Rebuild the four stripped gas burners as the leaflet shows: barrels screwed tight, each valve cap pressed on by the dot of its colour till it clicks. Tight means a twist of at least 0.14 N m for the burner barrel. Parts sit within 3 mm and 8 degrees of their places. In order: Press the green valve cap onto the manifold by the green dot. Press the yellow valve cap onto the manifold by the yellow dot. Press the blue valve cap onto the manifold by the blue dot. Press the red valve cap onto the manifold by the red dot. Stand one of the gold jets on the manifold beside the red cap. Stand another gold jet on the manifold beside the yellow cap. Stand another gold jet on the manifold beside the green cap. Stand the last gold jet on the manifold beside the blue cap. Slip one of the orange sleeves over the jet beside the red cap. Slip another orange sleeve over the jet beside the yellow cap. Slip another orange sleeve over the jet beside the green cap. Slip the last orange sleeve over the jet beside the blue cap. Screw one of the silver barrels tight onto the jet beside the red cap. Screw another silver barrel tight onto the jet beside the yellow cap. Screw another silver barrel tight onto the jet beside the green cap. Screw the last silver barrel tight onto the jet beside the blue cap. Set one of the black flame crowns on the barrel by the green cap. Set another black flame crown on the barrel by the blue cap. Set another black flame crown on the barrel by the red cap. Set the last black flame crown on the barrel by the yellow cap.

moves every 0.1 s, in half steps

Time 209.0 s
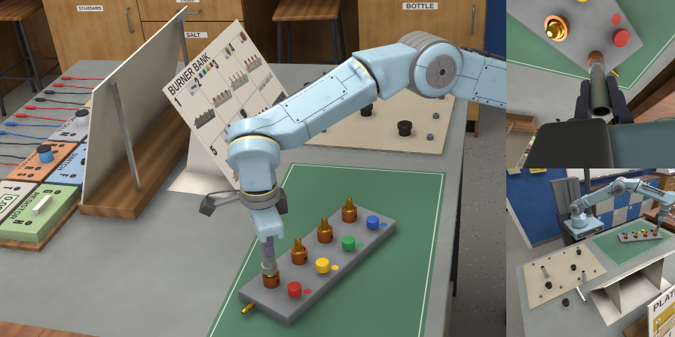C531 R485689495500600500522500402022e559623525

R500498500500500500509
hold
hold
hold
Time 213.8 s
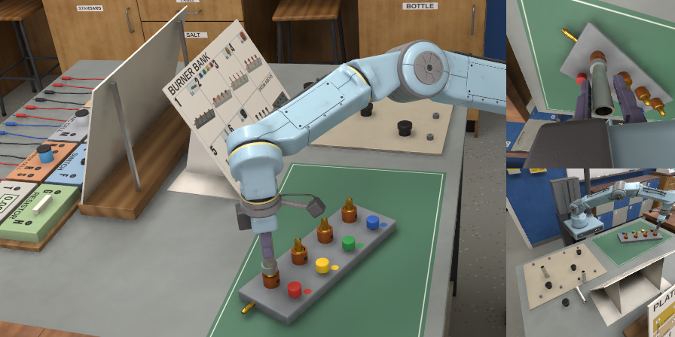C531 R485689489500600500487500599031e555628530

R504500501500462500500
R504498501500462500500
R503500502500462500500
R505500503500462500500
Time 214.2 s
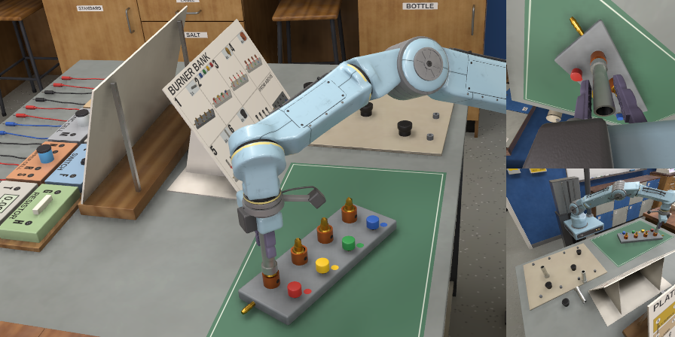C531 R486689489500600500456500590031e555627532

R505500503500462500500
R503500502500462500500
R503500502500462500500
R503500502500462500500
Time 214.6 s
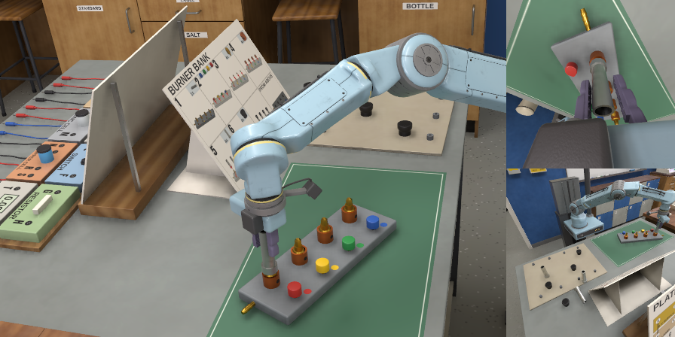C531 R487689490500600500432500573031e555626533

R503500502500460500500
R503500502500460500500e497500515
R502500504500462500500e498500516
R503500507500462500500e499498512
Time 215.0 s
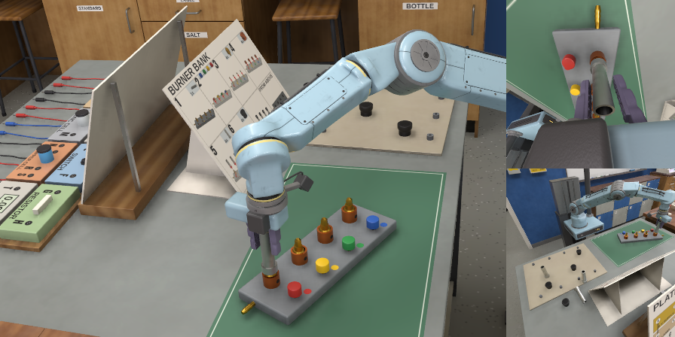C531 R488689491500600500413500549031e555626536

R502500504500462500500e501498508
R502498504499462502500e500496510
R503500507500462500500
R503500507500462500500
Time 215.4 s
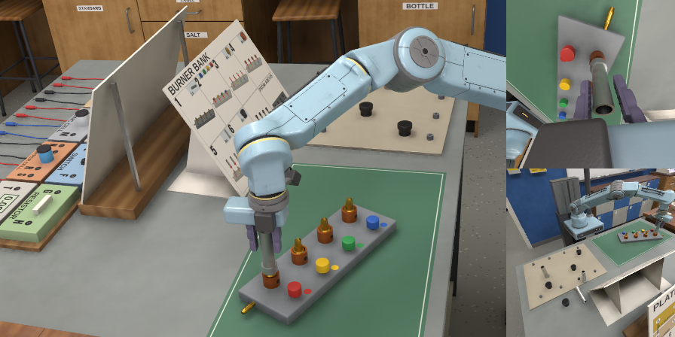C531 R488689492500600500402500522031e555626538

R500500503500462500500
R500500503500462500500
R499502504500462500500
R501502506500462500500
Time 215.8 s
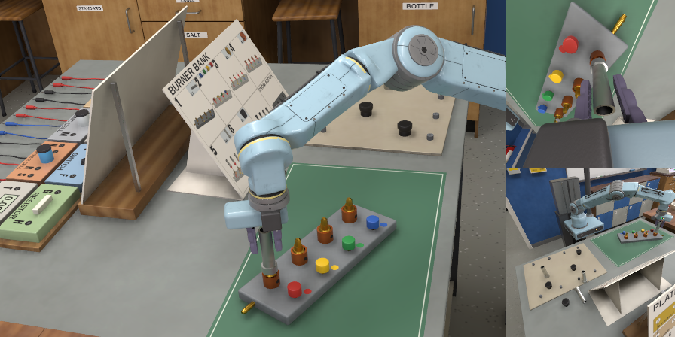C531 R488689493500600500400500497031e555626539

R499500504500462500500
R499500504500462500500
R498500506500462500500
R498500506500462500500
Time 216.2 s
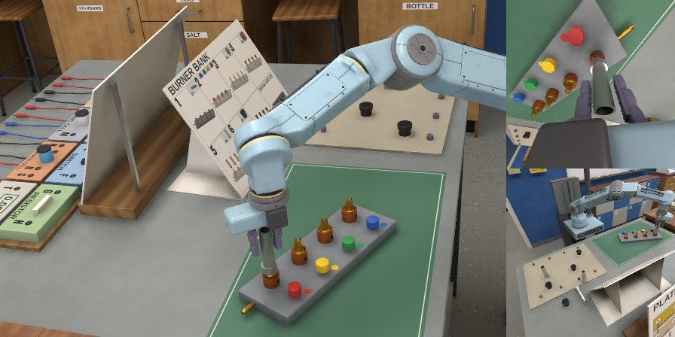C531 R488689494500600500407500464031e554626540

R498500503500462500500
R498500503500462500500
R498500503500462500500
R498500503500462500500
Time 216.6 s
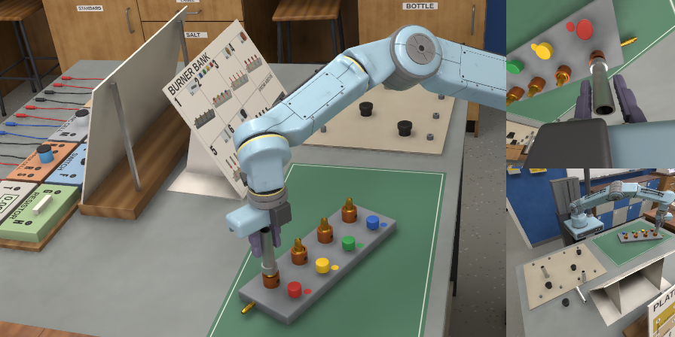C531 R488689495500600500419500441031e554626541

R498500503500462500500e496508509
R497498505500462500500
R495500504500462500500
R496500502500464500500
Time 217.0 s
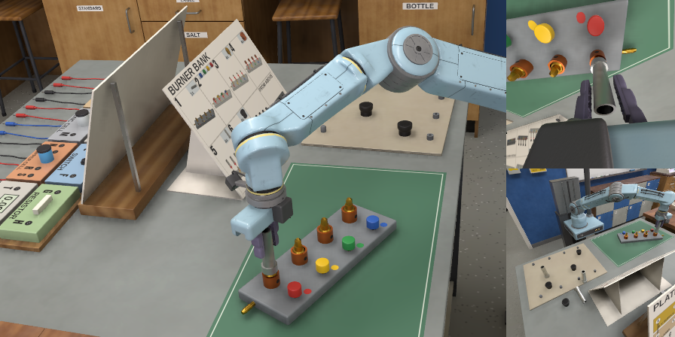C531 R487689496500600500443500418031e553627542

R497500500500478500500
hold
hold
R498500499500484500500
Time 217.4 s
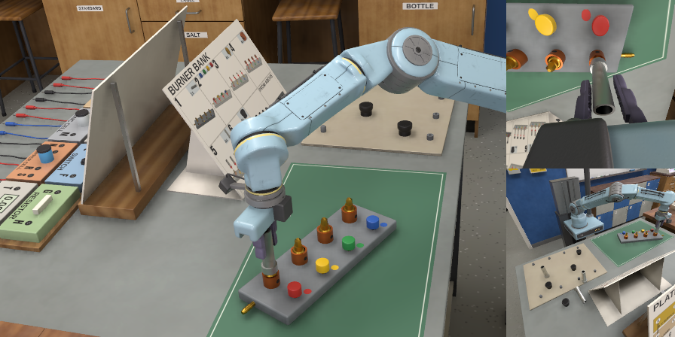C531 R487689496500600500451500413031e553628542

R497500500500468500500
R497500498500470500500
R497500498500478500500
hold
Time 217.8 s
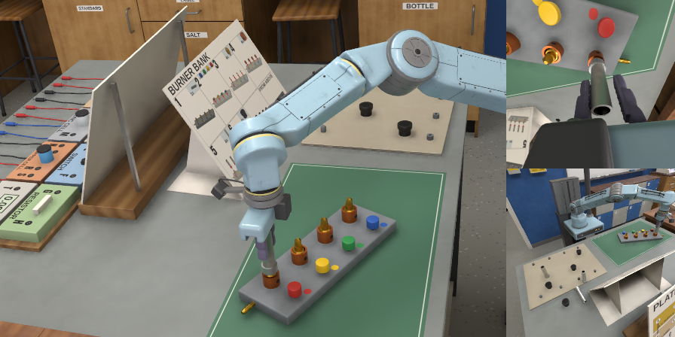C531 R486689495500600500470500405031e553629541

R498500499500496500500
hold
R500500500500500500481
hold
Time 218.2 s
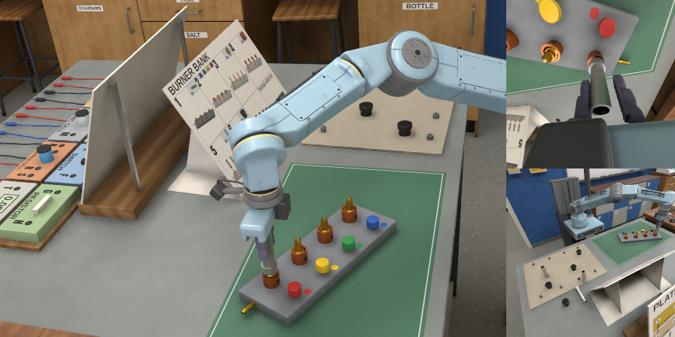C531 R486689495500600500472500404028e553629541

hold
hold
hold
hold
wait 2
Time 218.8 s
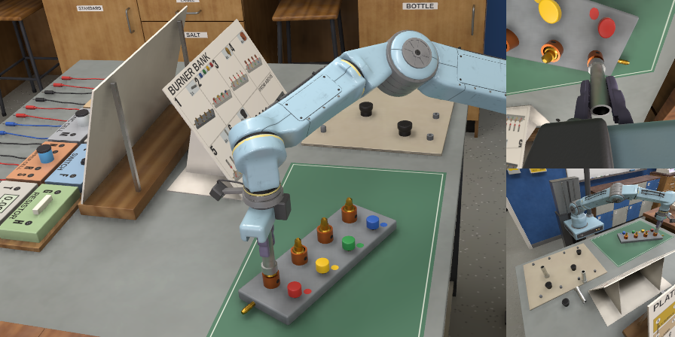C531 R486689495500600500472500404021e553629541

R501500498500514500500
R504500498500528500500
R504502498500534500500
R504502498498534499500
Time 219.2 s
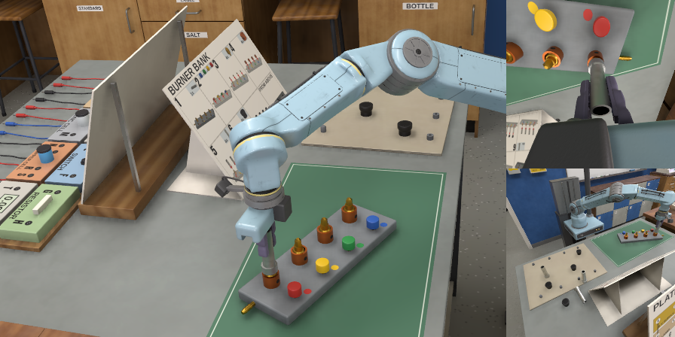C531 R486689495500600500456500410021e553628541

R504502498498534499500
R504502498500532500500
R501502498500518500500
hold
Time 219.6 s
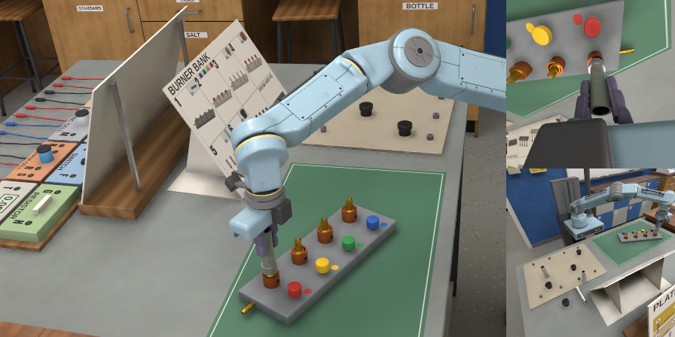C531 R487689495500600500438500422021e554627540

hold
R501502498500514500500
R501502498500530500500e498502503
R502502497500534500500
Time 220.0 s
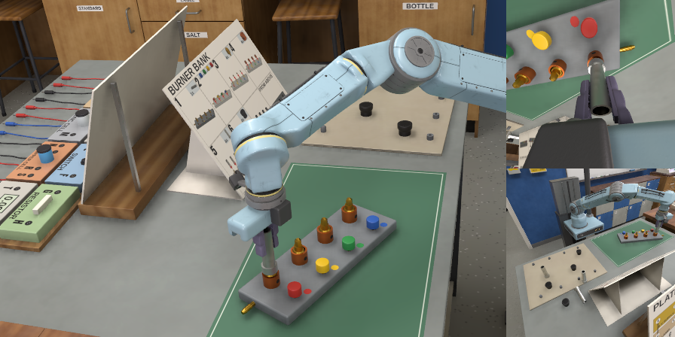C531 R487689495500600500432500427021e553627541

R502502497500532500500
R501502498500532500500
R501502498500532500500
R501502498500520500500
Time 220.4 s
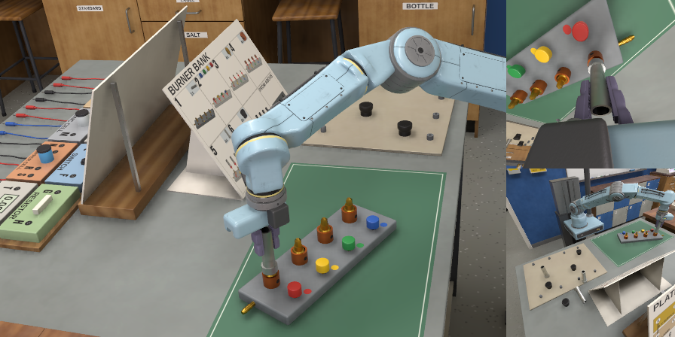C531 R487689494500600500416500446021e554627540

hold
hold
R500502500500514500500
R501502498500528500500
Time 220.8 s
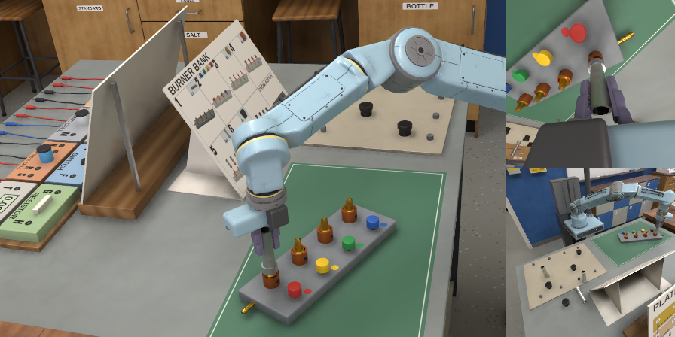C531 R487689494500600500411500455021e554627540

R501502498500534500500
R501502498500534500500
R501502498500532500500
R501502498500530500500
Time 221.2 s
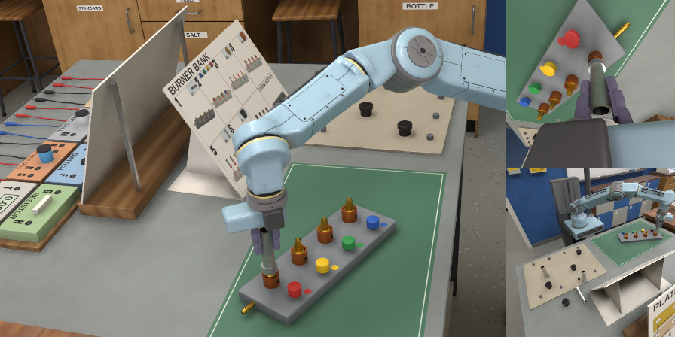C531 R488689493500600500403500476021e554626539

R501502498500520500500
hold
hold
R500502500500514500500
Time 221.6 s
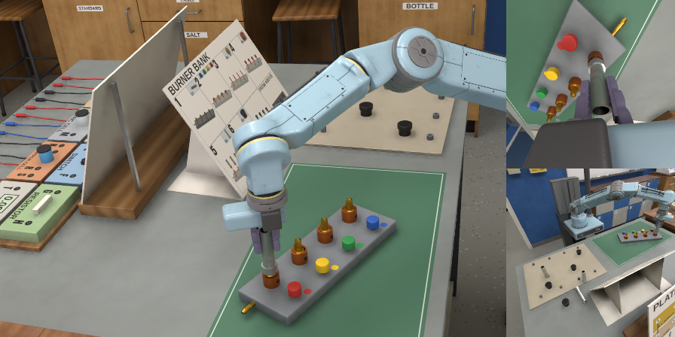C531 R488689493500600500401500487021e554626538

R501502498500528500500
R500502497500532500500
R500502497500534500500
R498502499500534500500e499504502
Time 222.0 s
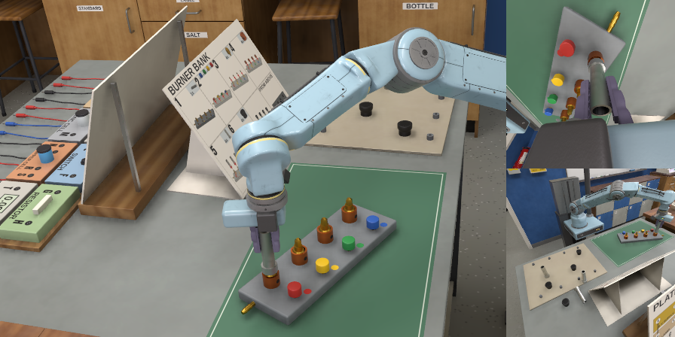C531 R488689492500600500401500511021e555626537

R498502499500530500500e498506503
R500502500500520500500e500502500
hold
hold
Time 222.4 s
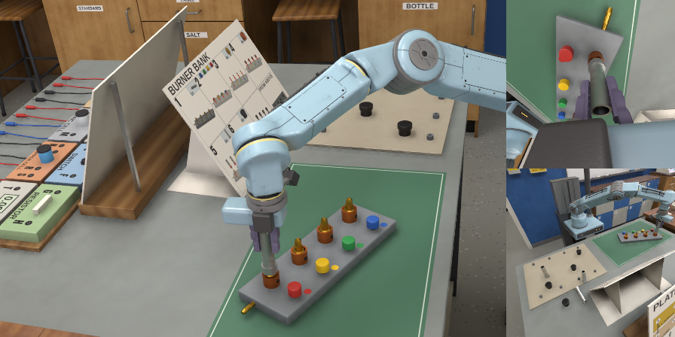C531 R487689492500600500403500525021e554626537

hold
R500502500500514500500
R498502499500528500500
R498502499500534500500
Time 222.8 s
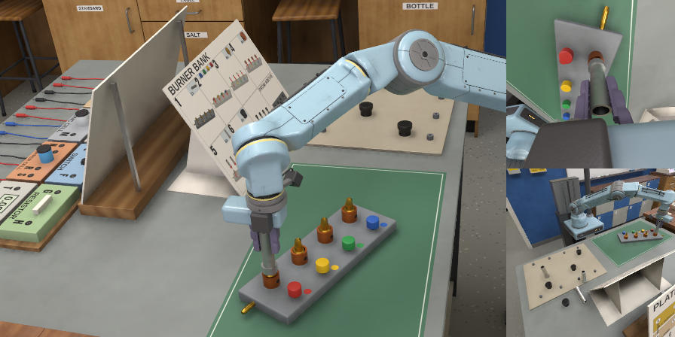C531 R487689492500600500405500532021e555627536

R498502499500534500500
R498502499500534500500
R498502499500530500500
R498502499500518500500
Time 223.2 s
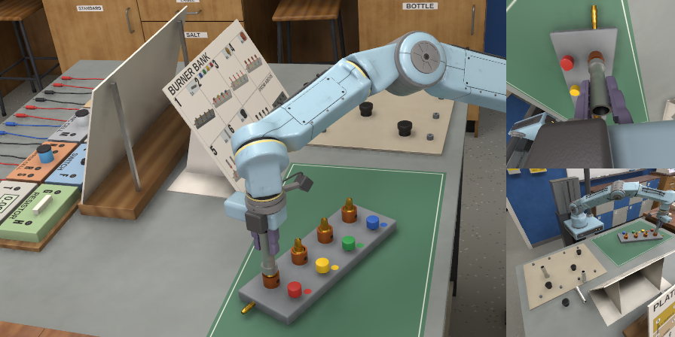C531 R487689491500600500418500557021e555627535

hold
hold
R499502502500514500500
R497502500500528500500
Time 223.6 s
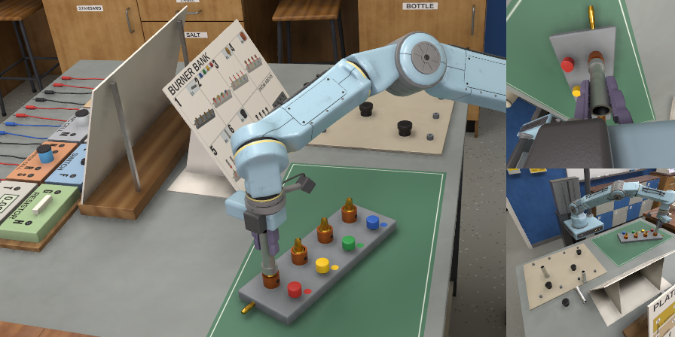C531 R487689491500600500422500563021e555627534

R497502500500534500500
R497502500500534500500
R497502500500534500500
R497502500500532500500
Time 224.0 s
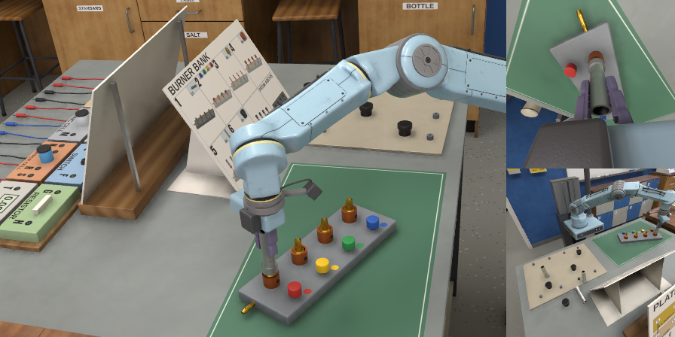C531 R486689491500600500438500579021e555627533

R499502502500520500500
hold
hold
R499502502500514500500
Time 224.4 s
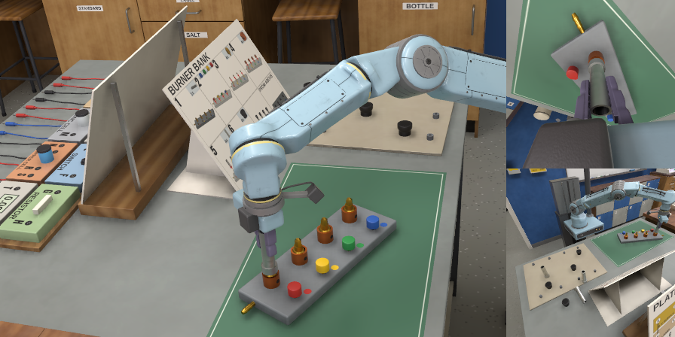C531 R486689490500600500448500585021e555627533

R497502500500528500500
R497502500500534500500
R496502502500534500500
R496502502500534500500
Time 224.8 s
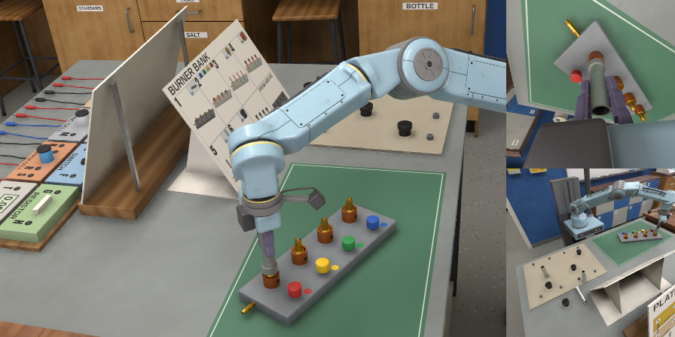C531 R486689490500600500469500595021e555627531

R497502500500530500500
R497502500500520500500e497504505
Re497504508
hold
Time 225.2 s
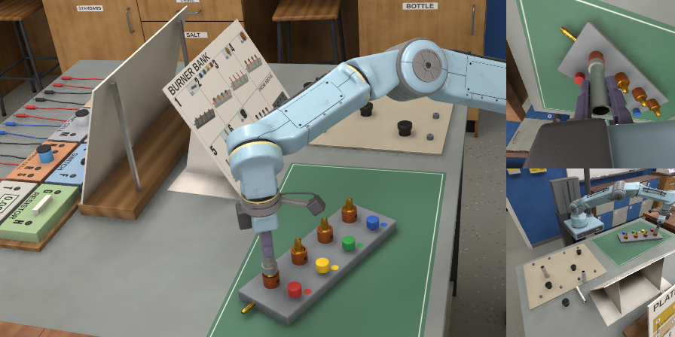C531 R485689490500600500484500599021e555628531

hold
R499502502500514500500
R496502502500528500500
R496502502500532500500
